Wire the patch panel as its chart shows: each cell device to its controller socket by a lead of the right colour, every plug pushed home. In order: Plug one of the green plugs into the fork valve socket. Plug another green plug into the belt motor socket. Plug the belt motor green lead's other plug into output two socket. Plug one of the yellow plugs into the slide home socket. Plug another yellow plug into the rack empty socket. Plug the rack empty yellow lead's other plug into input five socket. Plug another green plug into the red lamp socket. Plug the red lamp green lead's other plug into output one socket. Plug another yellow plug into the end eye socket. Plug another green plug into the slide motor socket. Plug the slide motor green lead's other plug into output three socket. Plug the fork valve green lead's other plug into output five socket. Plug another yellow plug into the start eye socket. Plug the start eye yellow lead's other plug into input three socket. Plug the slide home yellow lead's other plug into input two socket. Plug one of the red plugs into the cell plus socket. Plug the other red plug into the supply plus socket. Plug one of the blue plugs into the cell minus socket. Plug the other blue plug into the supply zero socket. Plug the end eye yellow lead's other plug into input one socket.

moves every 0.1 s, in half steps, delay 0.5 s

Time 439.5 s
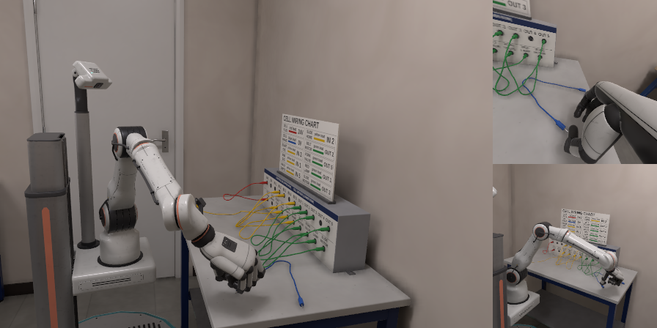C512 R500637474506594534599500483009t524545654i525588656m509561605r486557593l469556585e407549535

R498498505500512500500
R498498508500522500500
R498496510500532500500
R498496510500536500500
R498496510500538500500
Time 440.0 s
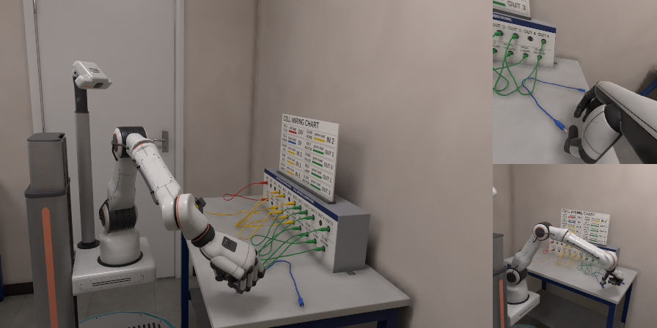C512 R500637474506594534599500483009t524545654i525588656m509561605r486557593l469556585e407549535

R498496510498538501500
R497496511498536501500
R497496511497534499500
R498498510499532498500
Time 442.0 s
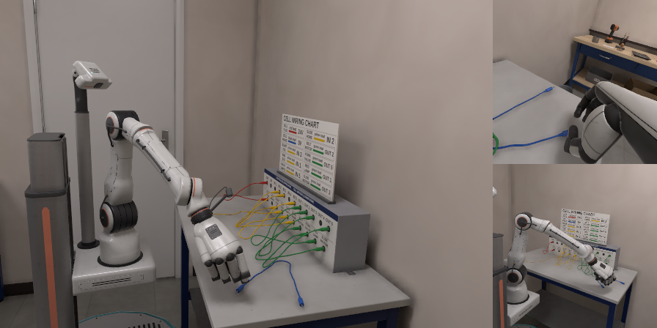C512 R500636480534593515541500409009t524545654i525588656m509561605r486557593l469556585e391538564

R500500504501516502500
R501500506500518500500
R500498504498518501500
R501498506498520501500
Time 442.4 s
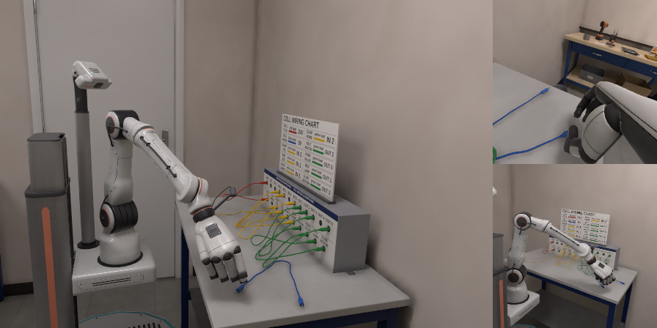C512 R500635480536593511531500405009t524545654i525588656m509561605r486557593l469556585e390537565

R501498506500524500500
R499500507500528500500
R501498506500532500500
R502498508500534500500
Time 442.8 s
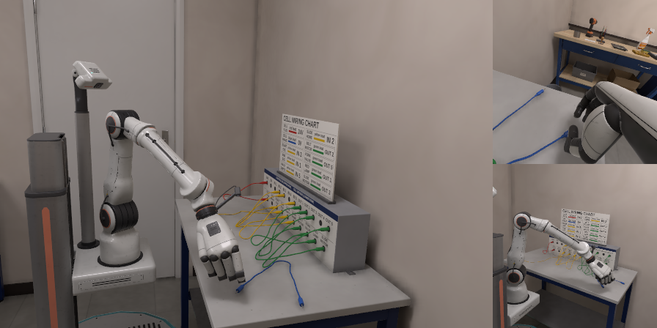C512 R500635481537593507518500402009t524545654i525588656m509561605r486557593l469556585e390537566

R501500511500536500500
R501500511499538498500
R503500510500538500500
R503500510500538500500
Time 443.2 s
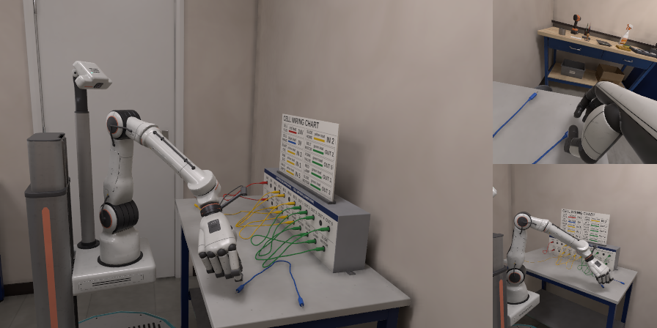C512 R500635482538593499498500400009t524545654i525588656m509561605r486557593l469556585e392538566

R503500510500538500500
R503500510500536500500
R503500510501536502500
R503502510501538502500
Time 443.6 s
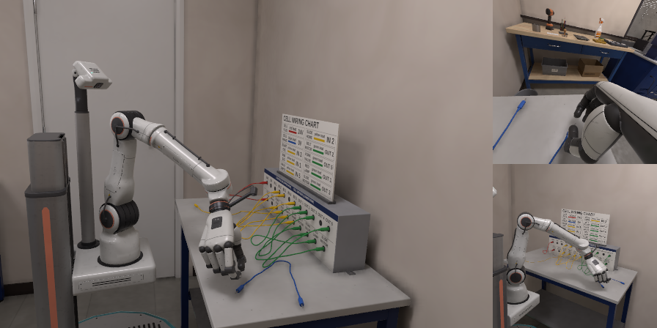C512 R501635483537592488471500404009t524545654i525588656m509561605r486557593l469556585e397538565

R503502510500538500500
R504502512500538500500
R503500510500538500500
R503500510502536499500
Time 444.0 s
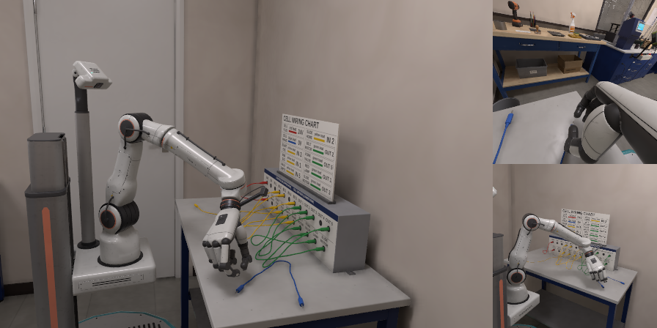C512 R501634484533592478445500417009t524545654i525588656m509561605r486557593l469556585e406541563

R503502510502536499500
R505502509500536500500
R505502509500538500500
R504502507500538500500
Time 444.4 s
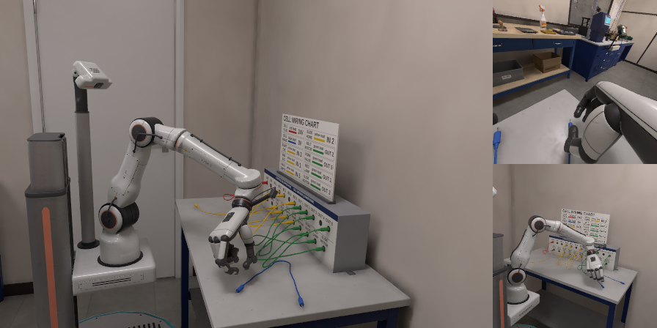C512 R501634485526591469425499434009t524545654i525588656m509561605r486557593l469556585e414544562

R504502507500538500500
R502502508500536500500
R503502510500536500500
R505502509502538499500
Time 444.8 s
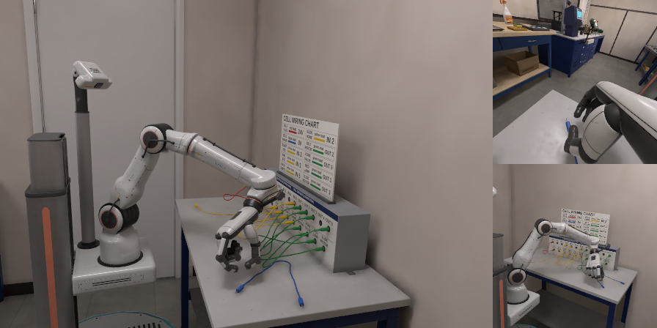C512 R502634487516591462408500461009t524545654i525588656m509561605r486557593l469556585e427551558

R504502507502536499500
R504502507500536500500
R502502508500532500500
R502504508500526500500
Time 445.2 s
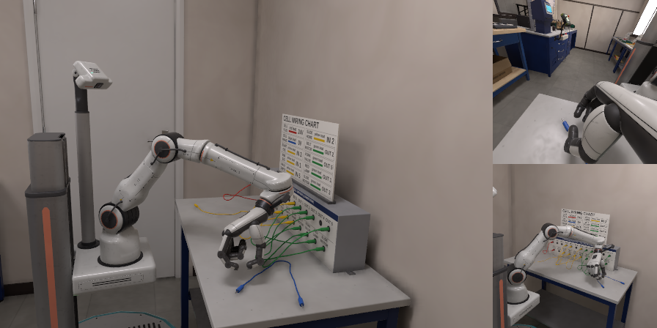C512 R502634488505591458401500489009t524545654i525588656m509561605r486557593l469556585e437558555

R500506504502514499500
R500510504503506501500
R497506504
R499504503
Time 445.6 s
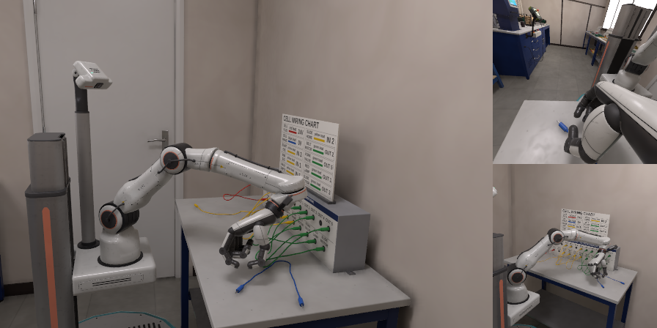C512 R503634490494590458401500514009t524545654i525588656m509561605r486557593l469556585e443565551

hold
hold
hold
R496506493
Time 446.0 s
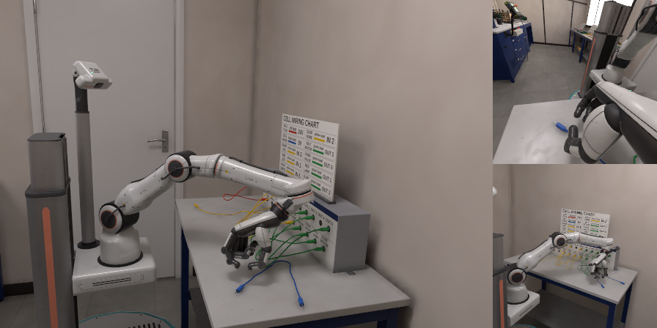C512 R503636491488590459404500526009t524545654i525588656m509561605r486557593l469556585e447571549

R492514481499500498500
R491528471
R491536466
R492536472
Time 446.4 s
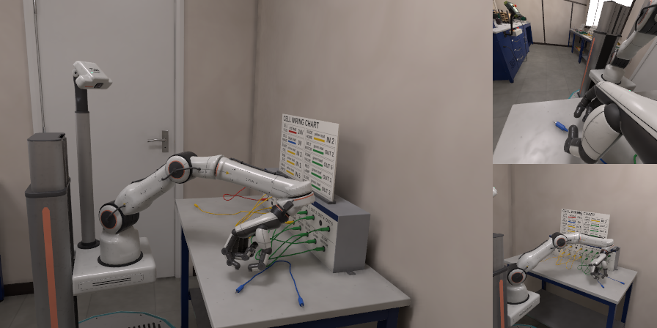C512 R503637491488591459404499526009t524545654i525588656m509561605r486557593l469556585e447571548

R495528487
R497520495
R497514499
R498506501
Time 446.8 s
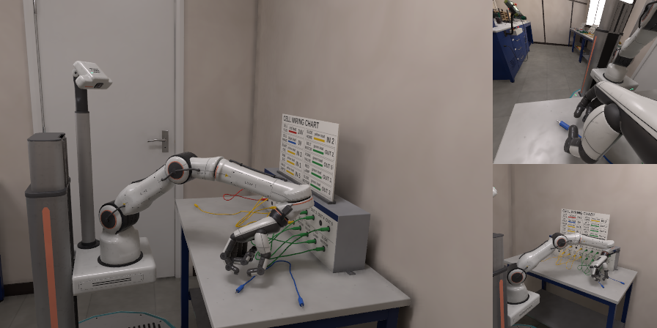C512 R502642486488590459404500527009t524545654i525588656m509561605r486557593l469556585e448573546

Rt500500501
hold
Ri499501501
Rt499502501i499498501
